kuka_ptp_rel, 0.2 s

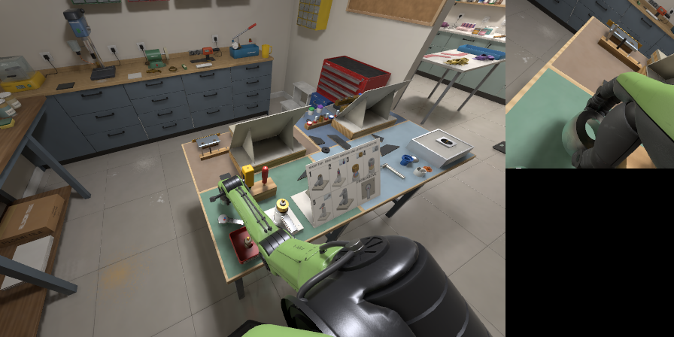R joints 25 6 63 -52 9, 627 -227 64, 0 0 -100, 98 -18 0, 48, tips 15 16 124, 25 79 125, 6 79 125, -10 42 56. Torso joints 888. Base. Head -33 46. Camera 118 -45 805, 58 -38 -72, -55 -84 0

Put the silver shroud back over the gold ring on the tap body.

PTP_REL {A1 -0.23, A2 0.42, A3 7.62, A4 -7.60, A5 0.91}
GRIP(33.1)
